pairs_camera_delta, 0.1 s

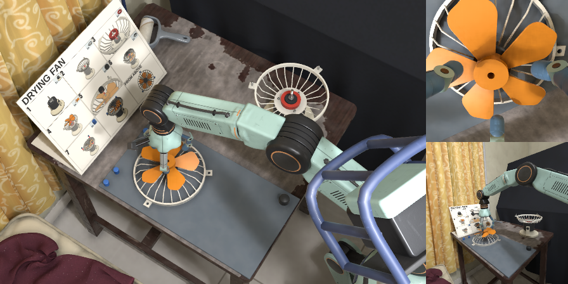R -121 32 1756, 2 48 88, 9 -87 48, 80, tips 0 -48 147, 41 24 147, -41 24 146. Base. Camera 1664, -2 -48 -88

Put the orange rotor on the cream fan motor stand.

position x=+1 y=+6 z=+14 rotation rx=+0.0 ry=+0.0 rz=+0.0 grip=+1 thumb thumb_x=+0 thumb_y=+0 thumb_z=+0 index index_x=+0 index_y=+0 index_z=+0 middle middle_x=+0 middle_y=+0 middle_z=+0 | base forward=+0 left=+0 turn_left=+0.0
